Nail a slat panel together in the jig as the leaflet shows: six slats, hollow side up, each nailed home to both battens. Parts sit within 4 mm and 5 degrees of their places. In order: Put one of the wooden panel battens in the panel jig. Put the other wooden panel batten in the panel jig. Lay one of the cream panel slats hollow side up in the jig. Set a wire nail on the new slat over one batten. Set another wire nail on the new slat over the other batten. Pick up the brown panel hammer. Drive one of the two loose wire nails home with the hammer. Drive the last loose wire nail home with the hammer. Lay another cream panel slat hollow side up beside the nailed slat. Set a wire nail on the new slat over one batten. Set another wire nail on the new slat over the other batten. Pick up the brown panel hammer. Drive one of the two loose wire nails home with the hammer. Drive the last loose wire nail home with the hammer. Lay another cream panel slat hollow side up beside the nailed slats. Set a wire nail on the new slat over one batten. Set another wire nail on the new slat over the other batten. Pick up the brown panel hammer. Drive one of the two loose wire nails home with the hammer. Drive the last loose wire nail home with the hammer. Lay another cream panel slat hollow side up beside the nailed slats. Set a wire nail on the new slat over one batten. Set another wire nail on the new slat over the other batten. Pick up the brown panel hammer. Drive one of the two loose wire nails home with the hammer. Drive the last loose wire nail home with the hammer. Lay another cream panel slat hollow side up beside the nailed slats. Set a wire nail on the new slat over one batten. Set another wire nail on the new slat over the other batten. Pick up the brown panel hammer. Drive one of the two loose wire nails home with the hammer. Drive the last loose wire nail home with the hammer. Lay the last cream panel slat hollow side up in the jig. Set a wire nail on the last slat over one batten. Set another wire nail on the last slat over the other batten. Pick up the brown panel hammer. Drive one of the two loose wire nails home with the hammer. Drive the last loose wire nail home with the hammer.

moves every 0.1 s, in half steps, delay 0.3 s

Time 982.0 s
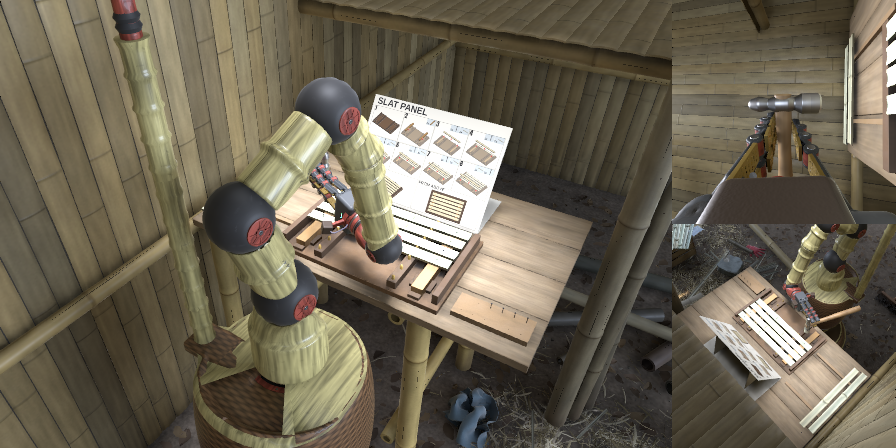C538 R485683538442481579491598517024e496600455

R501496499
hold
Re497506497
hold
hold
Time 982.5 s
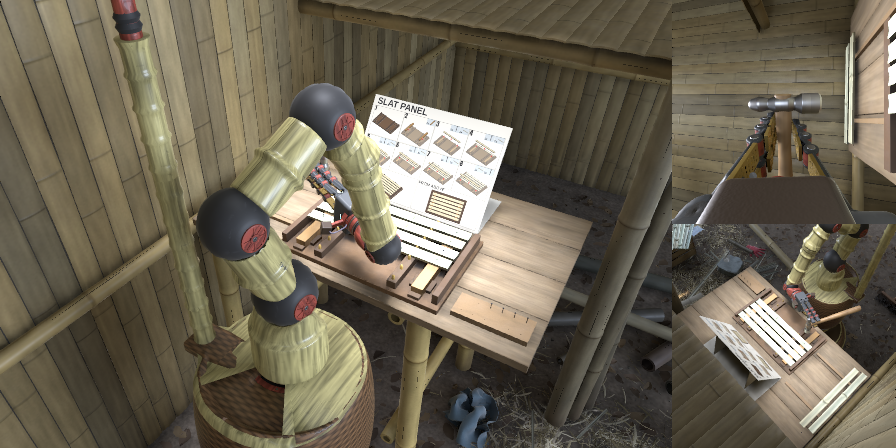C538 R484683538442481579490598517024e494602453

hold
hold
R503496497
R503496497
R503496497
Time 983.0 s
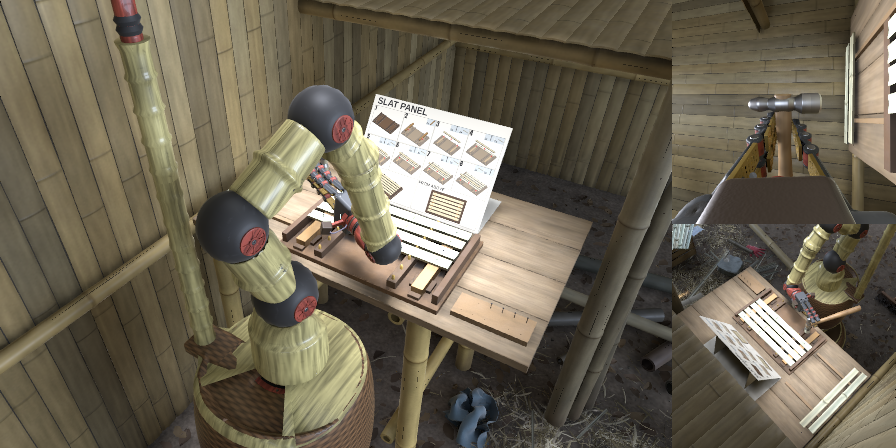C538 R485683538442481579490598517024e493602452

hold
hold
R501502499
R501528501497500497500
R493638517475500480500
R487712526460500470500
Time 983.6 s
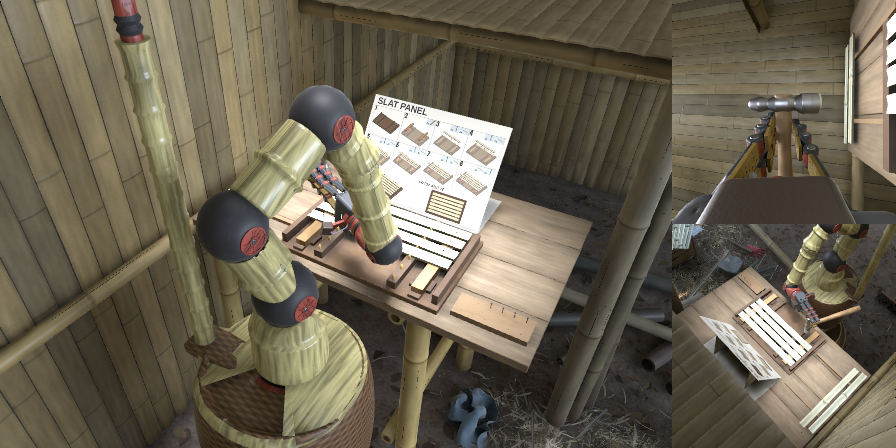C538 R485683538442481579490598517024e493602452

R496552504490500494500
R510358477524502518500
R501450487503502503500
R486630509476500482500
R499544507497498500500e520528523
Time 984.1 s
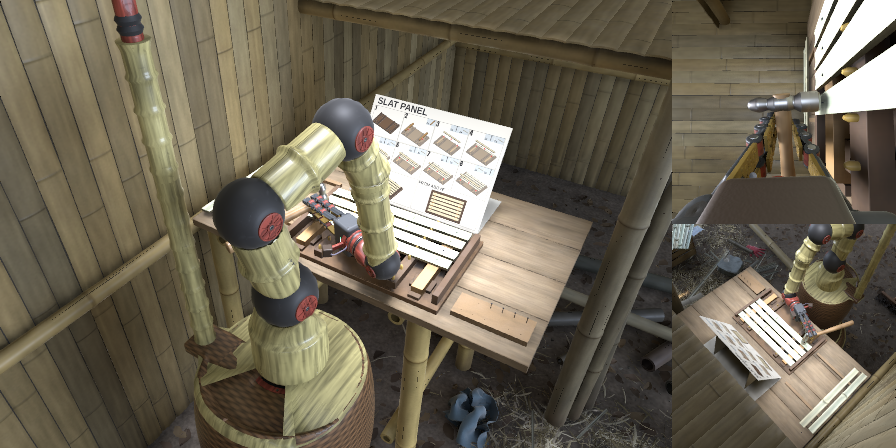C538 R484708542440496580501600505024e501611461

R513362485524500521500e463464454
R502450489501500501500e479468476
R482628505475500480500
R498546506497500500500
R515362486527500521500
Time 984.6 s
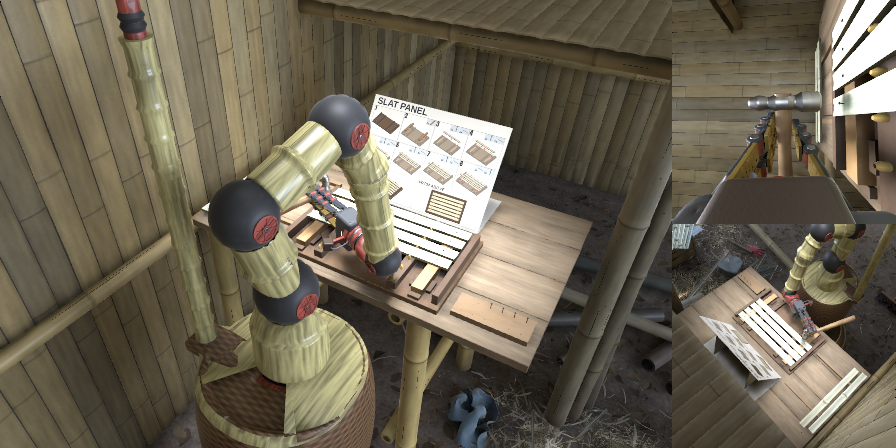C538 R485697541441490580496599509023e497607456

R502452489503500503500
R483628504475498480500
R496542504496500499500
R515362486525500520500e463462454
R504450490503500503500e481476476
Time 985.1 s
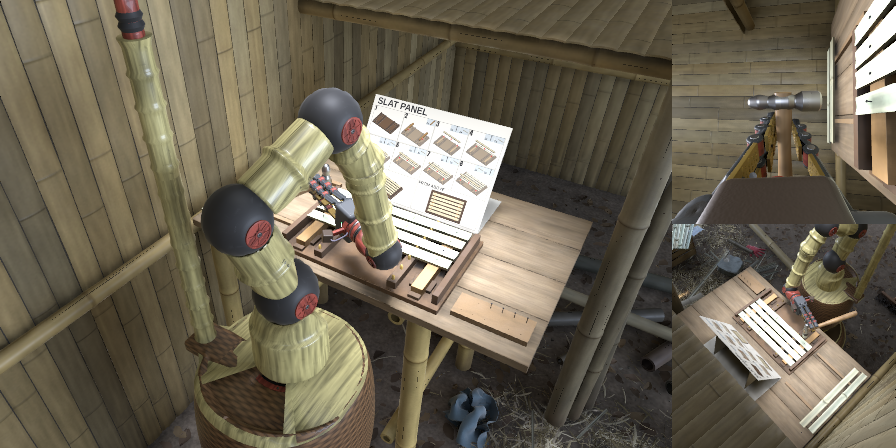C538 R485693540441488580495599511023e497605456

R485626505476500482500
R496542504497500500500
R513362485525500520500
R504452490503500503500
R485628505475500480500
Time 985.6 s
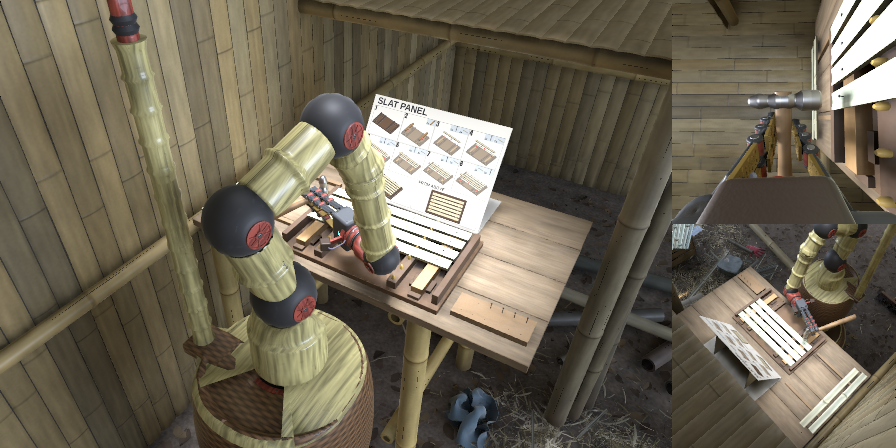C538 R482708540440500580503600502023e500610460

R496542504497500500500
R513362485525500520500
R504452490502500504500
R485628505475498480500
R496542504497500500500e515528519
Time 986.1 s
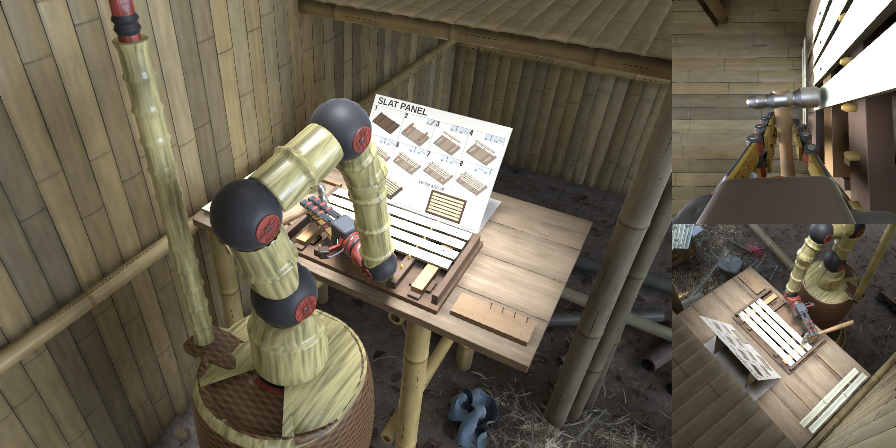C538 R482711540440500580503600503024e501611461

R515362484525500520500
R502452489503500503500
R485626505476498479500
R496540504496500499500
R513362485525500520500
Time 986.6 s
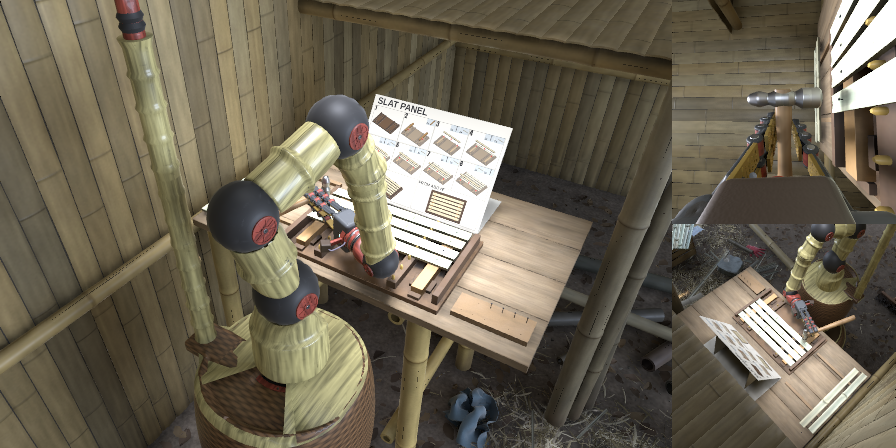C538 R484697540441490580495599509023e497607456

R504452490503500505500
R486628507476500482500
R496540504496500499500e511528515
R512360484525500520500
R502454489501500501500
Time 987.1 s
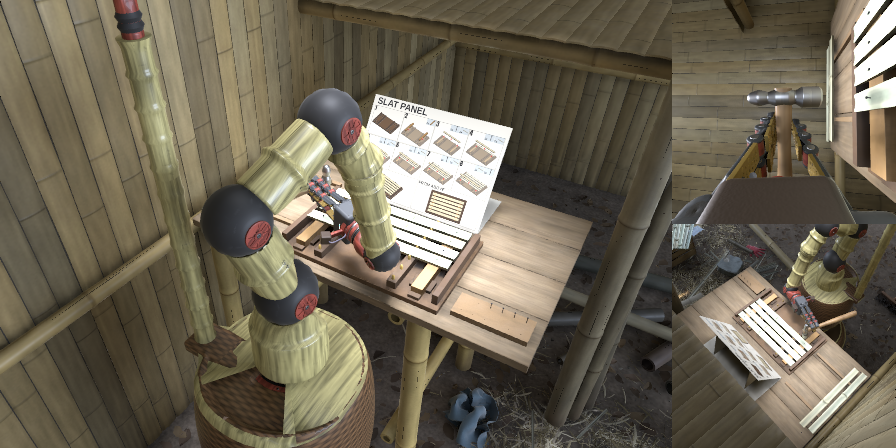C538 R483697539441493580498600508023e497606456

R485628505475498478500
R497540503496500499500
R516338482530500524500
R514318472528498522500
R500414479517496507500
